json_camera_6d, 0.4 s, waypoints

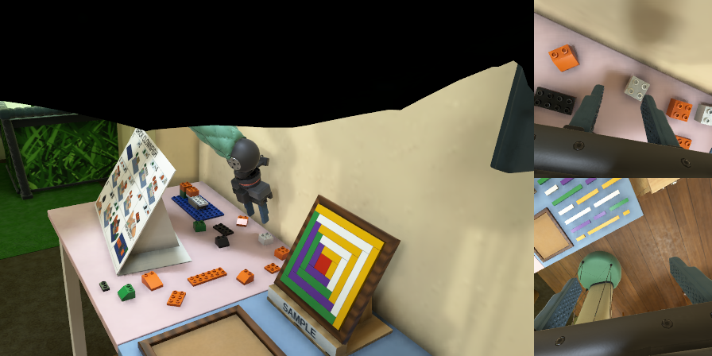R 91 -38 252, -7 92 38, 35 38 -86, 110. L -26 106 1300, 17 79 59, 72 30 -62, 47. Base. Camera 672, 6 -92 -38
{"right": {"position": [0.091, -0.038, 0.252], "rotation": [0.933, -0.075, 0.352, 0.354, 0.375, -0.857], "gripper": 0.110}, "left": {"position": [-0.026, 0.106, 1.300], "rotation": [0.671, -0.529, 0.519, 0.721, 0.305, -0.622], "gripper": 0.047}, "base": [0.000, 0.000, 0.000]}

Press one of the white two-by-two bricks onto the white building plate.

{"right": {"position": [0.091, -0.036, 0.251], "rotation": [0.933, -0.076, 0.352, 0.354, 0.375, -0.857], "gripper": 0.110}, "left": {"position": [0.084, 0.177, 1.204], "rotation": [0.688, -0.527, 0.498, 0.703, 0.314, -0.639], "gripper": 0.047}, "base": [0.000, 0.000, 0.000]}
